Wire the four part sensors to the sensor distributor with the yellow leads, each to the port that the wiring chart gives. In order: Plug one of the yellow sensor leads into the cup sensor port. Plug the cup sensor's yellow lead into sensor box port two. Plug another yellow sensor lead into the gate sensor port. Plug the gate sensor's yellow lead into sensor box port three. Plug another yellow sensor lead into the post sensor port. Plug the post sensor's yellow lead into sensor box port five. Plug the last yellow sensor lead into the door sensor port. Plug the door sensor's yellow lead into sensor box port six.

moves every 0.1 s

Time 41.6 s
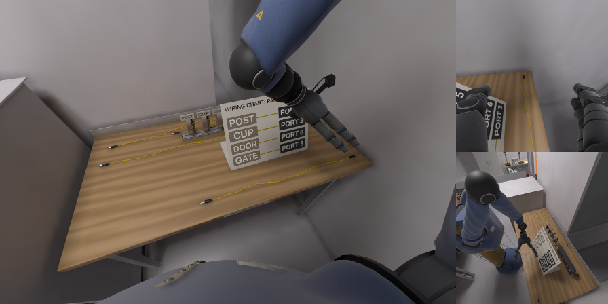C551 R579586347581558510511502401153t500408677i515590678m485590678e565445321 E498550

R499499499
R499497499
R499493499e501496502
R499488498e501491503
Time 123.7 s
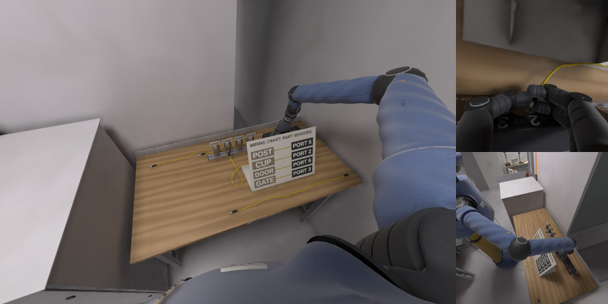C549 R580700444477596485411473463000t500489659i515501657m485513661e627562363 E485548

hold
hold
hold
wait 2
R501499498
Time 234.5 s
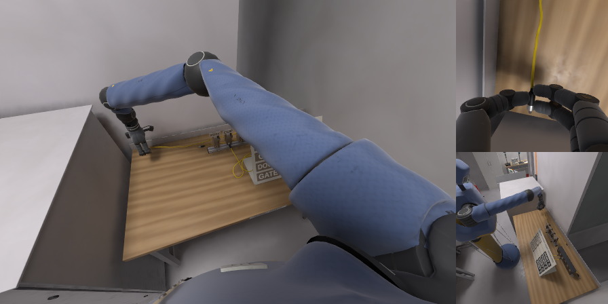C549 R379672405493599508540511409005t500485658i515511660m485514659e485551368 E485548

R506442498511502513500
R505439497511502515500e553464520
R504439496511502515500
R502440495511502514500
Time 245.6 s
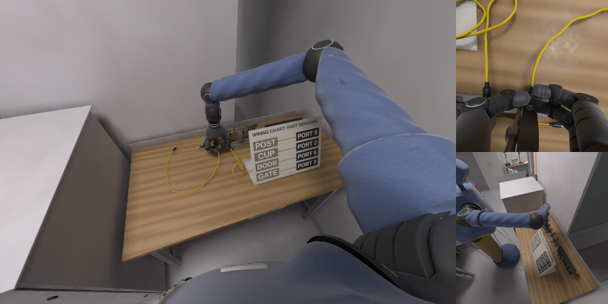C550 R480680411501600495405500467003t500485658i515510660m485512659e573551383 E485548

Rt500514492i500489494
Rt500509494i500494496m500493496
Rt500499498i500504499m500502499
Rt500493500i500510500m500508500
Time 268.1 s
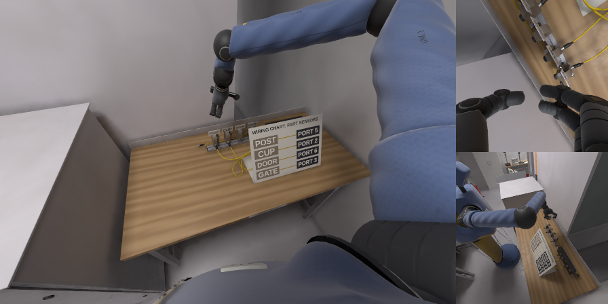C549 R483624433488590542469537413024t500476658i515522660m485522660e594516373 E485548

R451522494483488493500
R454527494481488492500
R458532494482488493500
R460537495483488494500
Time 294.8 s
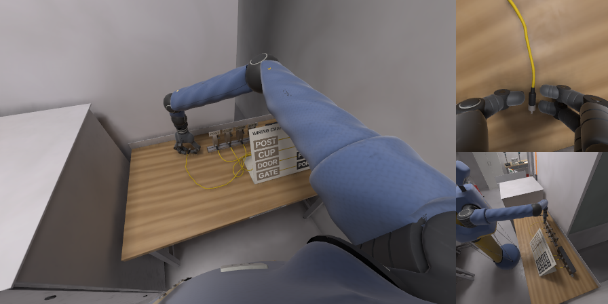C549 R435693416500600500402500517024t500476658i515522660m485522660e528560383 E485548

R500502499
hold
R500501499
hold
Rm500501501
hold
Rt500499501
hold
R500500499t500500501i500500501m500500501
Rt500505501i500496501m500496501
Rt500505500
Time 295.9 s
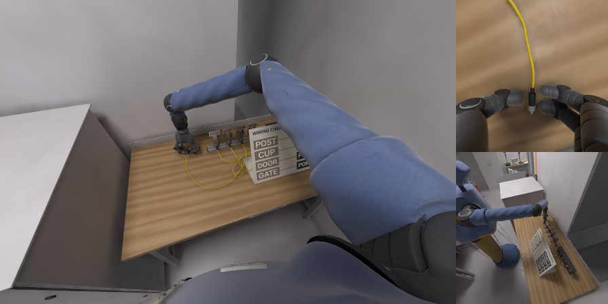C549 R435693416500600500402500517022t500477659i515522660m485521660e528560383 E485548

Ri500495500m500495500
R500500498t500503500i500495500m500495500
Rt500503500i500495500m500495500
R500499499t500503500i500495500m500495500
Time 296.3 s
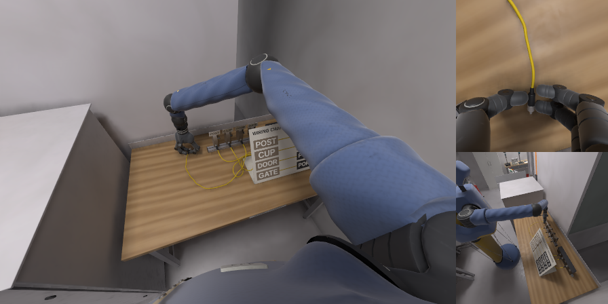C549 R435693416500600500402500517011t500482659i515515660m485515660e528560383 E485548

Rt500499500i500495500m500500501
R500500499i500495500m500501500
Rt500501499i500499499m500498499
Rt500506497i500498498m500495498
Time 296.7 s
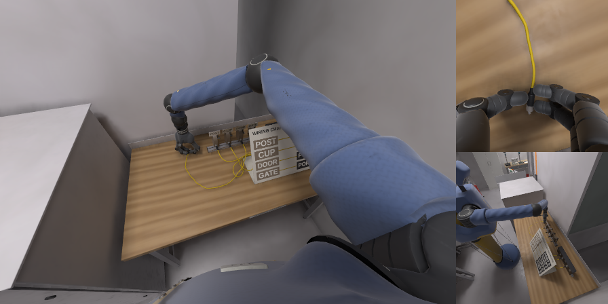C549 R435693416500600500402500517008t500482658i515511660m485514660e528560383 E485548

Rt500509496i500496497m500493497
Rt500509496i500494497m500493497
Rm500493497
Rt500508496
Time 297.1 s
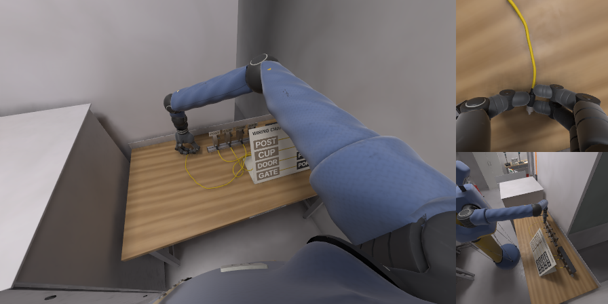C549 R435693416500600500402500517005t500485658i515511659m485513659e528560383 E485548

R499500499m500492497
hold
hold
hold
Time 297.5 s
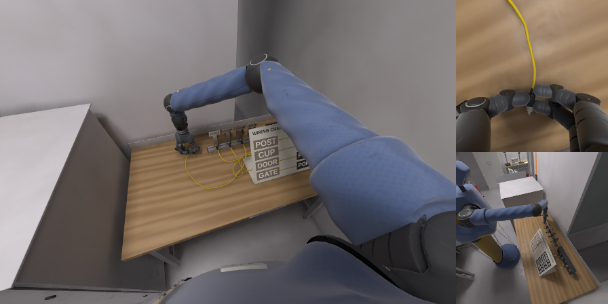C549 R435693416500600500402500517005t500485658i515512659m485513659e528560383 E485548

hold
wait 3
R500490499
R500481499
R499474499
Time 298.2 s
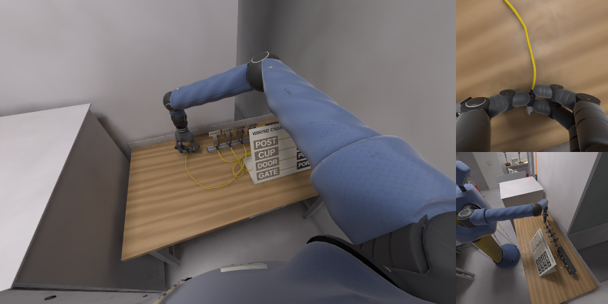C549 R435689416500600500402500517005t500485658i515512659m485513660e529558383 E485548

R500471497500499500500
R505470493502497501500
R512471486504495502500e525478503
R521470480506493504500e539474503
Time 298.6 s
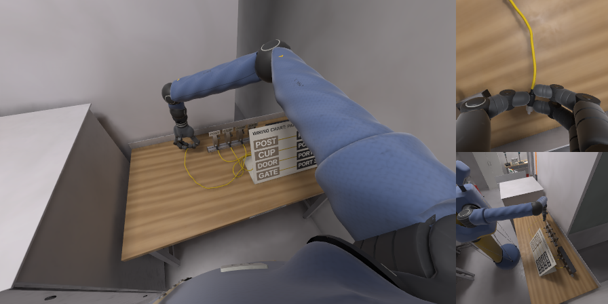C549 R438677413498600503401498513005t500485658i515512659m485513660e537549384 E485548

R527468474508491505500e551475502
R532468470510489505500e556479500
R533468469510488505500e555478497
R533470469509487503500e551479495
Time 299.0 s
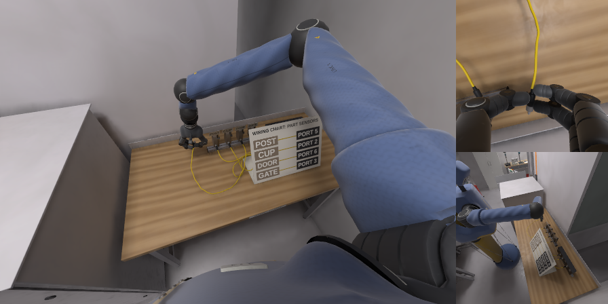C549 R451664402489598518401489496005t500485658i515512659m485512660e560537384 E485548

R534471470508486502500e548479492
R536473472507484500500e546479490
R538475475505484498500
R542478485503486495500
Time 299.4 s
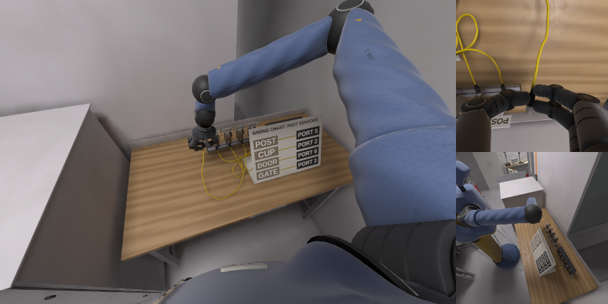C549 R467651391482595526404490472004t500485658i515511659m485512660e580527380 E485548

R547484496501489492500e538485488
R548489509499493490500e531487489
R547493518498496490500e526488489
R546495523499498490500
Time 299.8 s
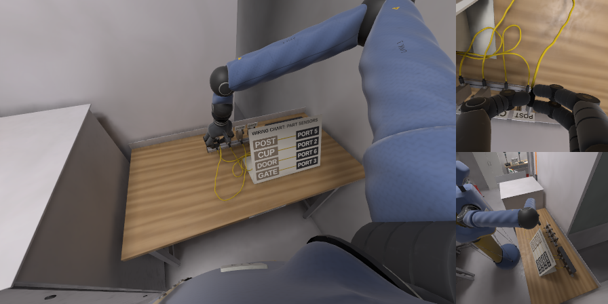C549 R488647393490596525408501461004t500485658i515511659m485512660e594521375 E485548

R545494525500499490500
R544493527501500490500
R543494529502501491500e515494493
R542494529503502493500e516494492
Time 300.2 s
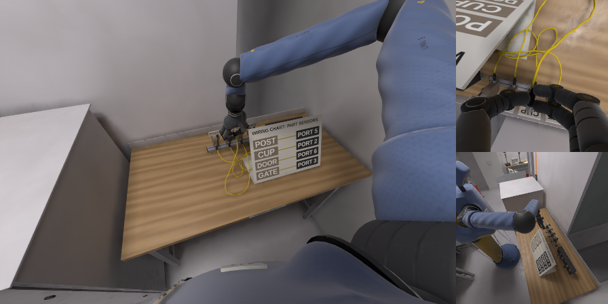C549 R508645405502597526409513460004t500485658i515511659m485512660e603518370 E485548

R543494528504503494500e519498491
R545495525505503495500e525502489
R546496524505504496500e528504488
R546496522504504497500e531505486
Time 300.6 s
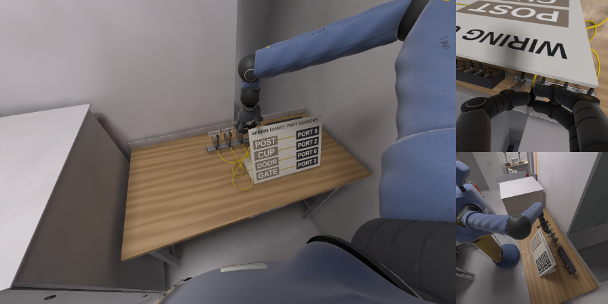C549 R528643417510595531409521465004t500485658i515511659m485512660e614518365 E485548

R547498520503503498500e533508484
R548499519502502499500t500507497i500494498m500493497e537509481
R549499518499501500500t500506497i500495498m500494497e536510480
R550500516496500500500e534511480
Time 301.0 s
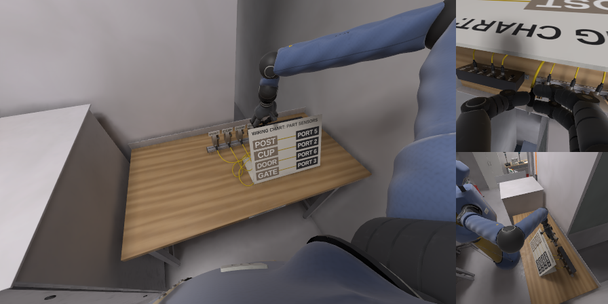C549 R549643426512594532408522468004t500485658i515511660m485512660e629521357 E485548

R550501516494500500500e530511481
R550502516492499501500t500507497i500494498m500493497e524510484
R550503515491497501500t500508496i500494497m500492496e521510486
R550502515490496501500t500509495i500493496e517510489
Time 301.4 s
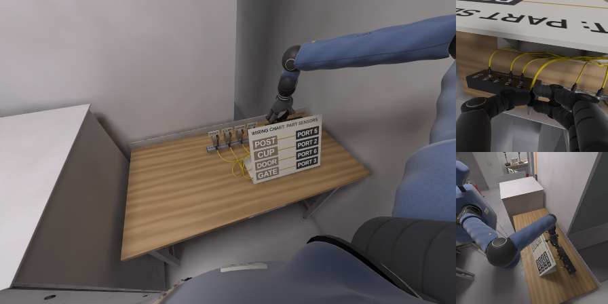C549 R571645434509597521408516463004t500485658i515511660m485512660e640524349 E485548

R550502515490495502500e511509493
R550503516490494503500e506505496
R550503516490493503500
R550507516490495504500
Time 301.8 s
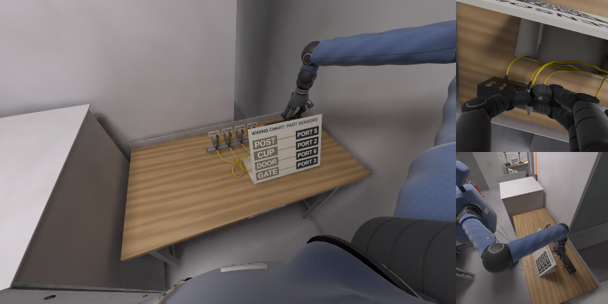C549 R594647441503600505412505453004t500485658i515511660m485512660e644526347 E485548

R548512516491498506500
R544519516490504507500t500508496i500494497
R540526515490509507500t500507497m500493497e475523526
R533533514492509507500t500506497i500495498m500494497e471527528
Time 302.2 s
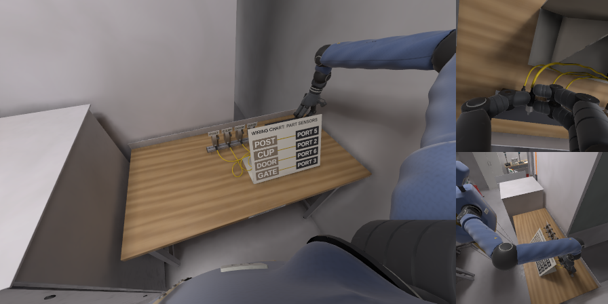C549 R613656448491599490410487458004t500485658i515511660m485512661e638534353 E485548

R529537511494508507500t500507496i500494497m500493496
R522537506497504506500t500508496i500493497m500492496
R515534502501499505500t500509495i500493496e488540512
R509527499503497503500i500492496m500491495e496533504
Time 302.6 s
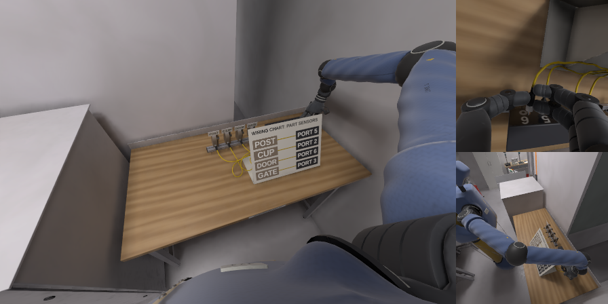C550 R623673451480597484410475464004t500485658i515511660m485512661e632549359 E485548

R505521497503497502500e497523502
R501511497503498501500e496514503
R499501499t500508496i500493497m500492496e497508502
R499497499501500500500t500507496i500494497m500493496e494505504
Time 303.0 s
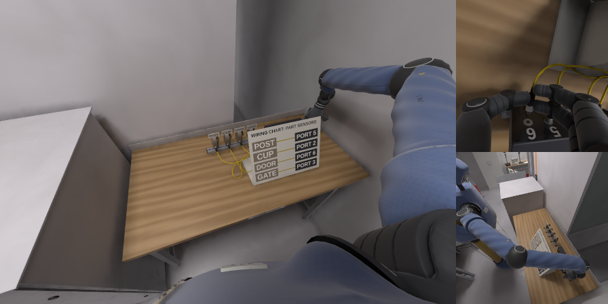C549 R624682452478597487412475460004t500485658i515511660m485512661e633555359 E485548

Rm500493497e493508505
hold
R499496499t500507497
hold
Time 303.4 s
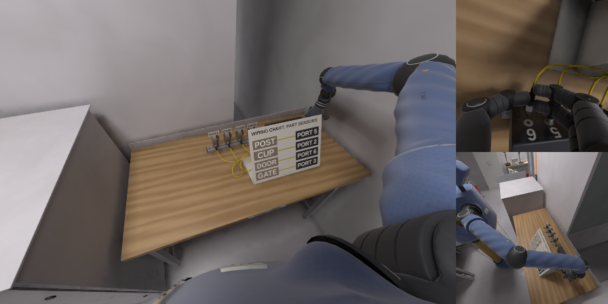C549 R624679452478597487412475460004t500485659i515511660m485512661e633553359 E485548

hold
R499498497
hold
R499498497
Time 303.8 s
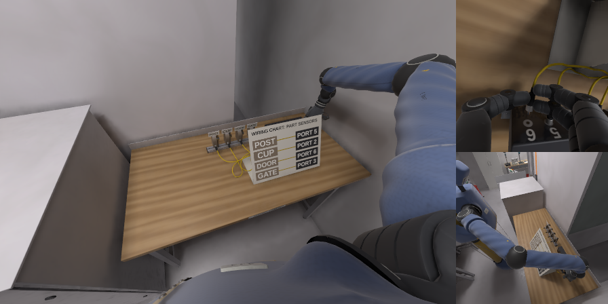C549 R624679452478597486412475460004t500485659i515511660m485512661e633553358 E485548

hold
hold
hold
R498498500t500510495i500492496m500491495
R496498502t500510494i500491495m500490494
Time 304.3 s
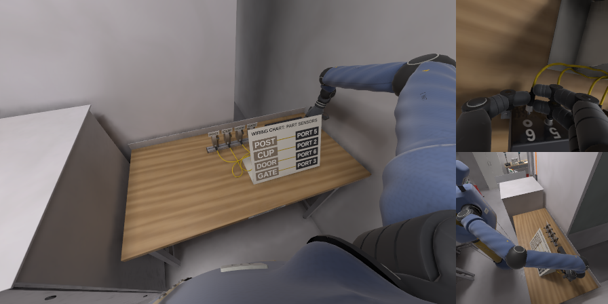C549 R624679452478597487412475460004t500486659i515511661m485512661e633553359 E485548

R496498503t500510494
R496498503
R497498503t500510494
R497497504
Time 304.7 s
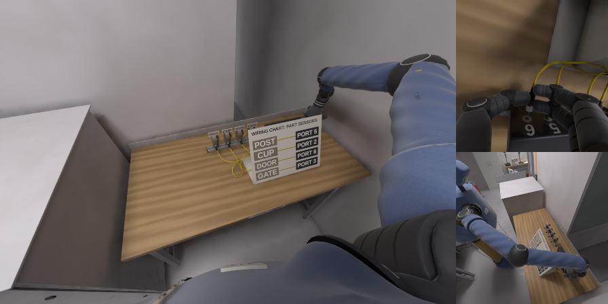C549 R623679454478597486412474460004t500486659i515511661m485512661e630553361 E485548

R497497504
R497498503
R498498502
R499497501
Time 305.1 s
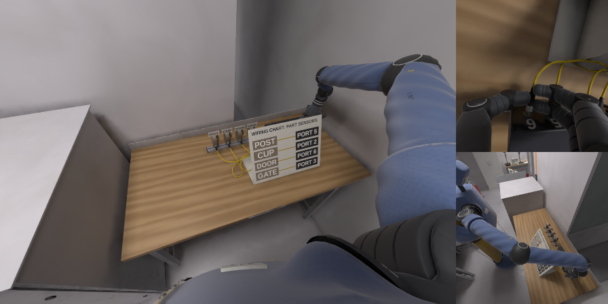C549 R622679456478597486412474460004t500486659i515511661m485512661e628554362 E485548

R499497500
Rt500512493i500490494m500489494
Rt500513492i500488494m500488494
Rt500515491i500487493m500487493
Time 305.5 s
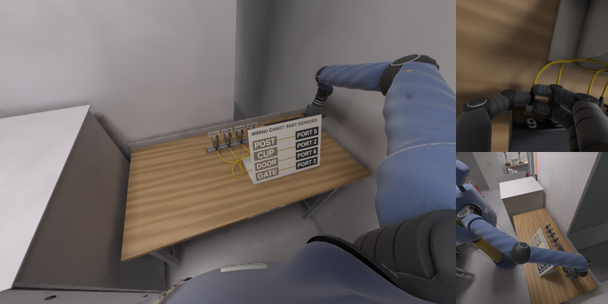C549 R622679456478597486412474460003t500486659i515511661m485511661e627554363 E485548

hold
R498497500
R498497501
R497496502
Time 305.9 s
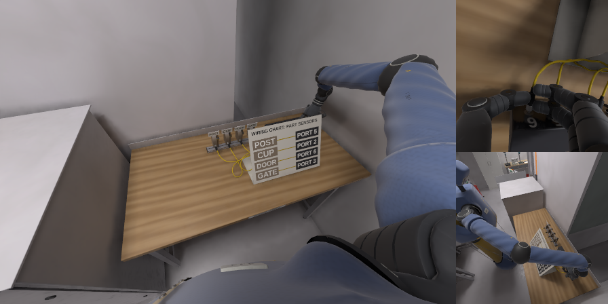C549 R622679457478597486412474461003t500486659i515511661m485511661e627554363 E485548

R497496502
R497496503
R496496504
R496496504
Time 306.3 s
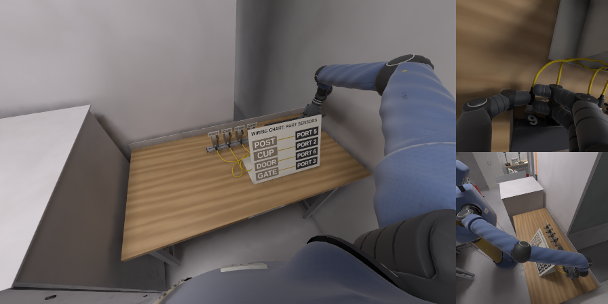C549 R622679458478597486412475461003t500486660i515510661m485511661e625555365 E485548

R496497505
R496497505
R496497504
hold
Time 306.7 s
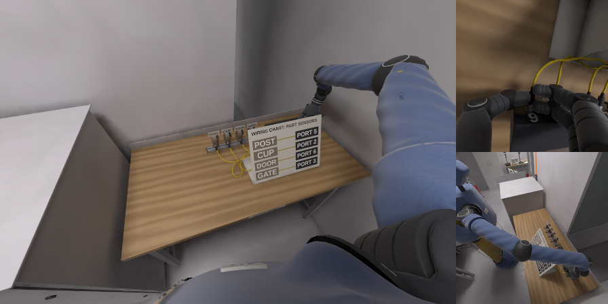C549 R622679459478597486412475461003t500486660i515511661m485512661e623555366 E485548

hold
R497497501
R498497499
R498497496
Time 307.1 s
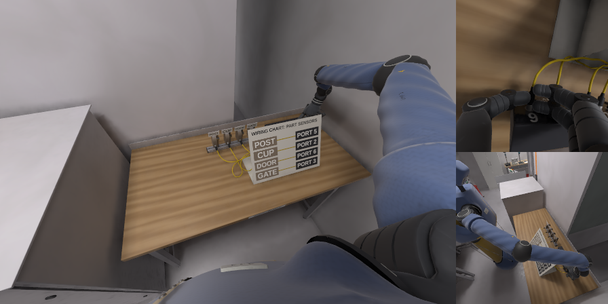C549 R622679459478597486412475461003t500486660i515511661m485511661e624555365 E485548

R499497494
hold
hold
R499496497
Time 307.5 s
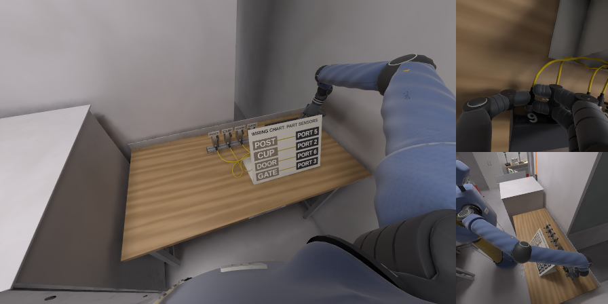C550 R622679458478597487412475461003t500486660i515510661m485511661e626554363 E485548

R499497497
Rt500516489i500487492m500486492
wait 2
Rt500512492i500491494m500490494
Rt500502496i500501497m500500497
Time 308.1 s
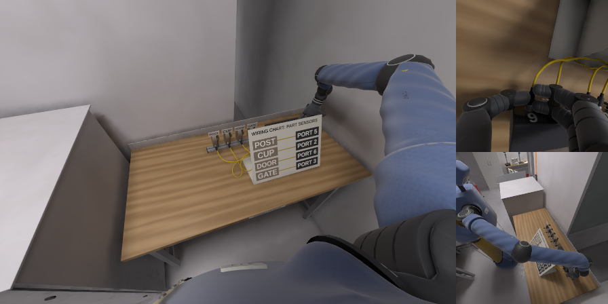C550 R622679458478597486412475460003t500486660i515511661m485511661e625554364 E485548

Rt500494499i500509499m500508499
Rt500492500i500511500m500510500
Rt500492501m500510501
Rt500496500m500505500
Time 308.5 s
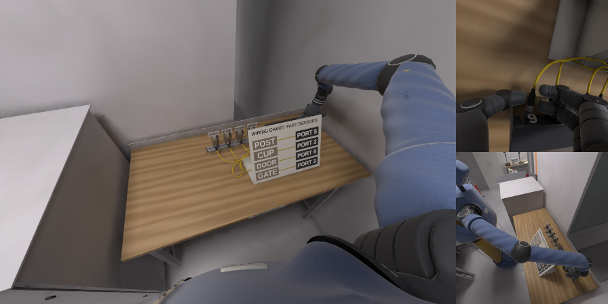C549 R622678458478597487412475460021t500478659i515521660m485521660e626554364 E485548

Ri500501500m500501500
hold
hold
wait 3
R498498499
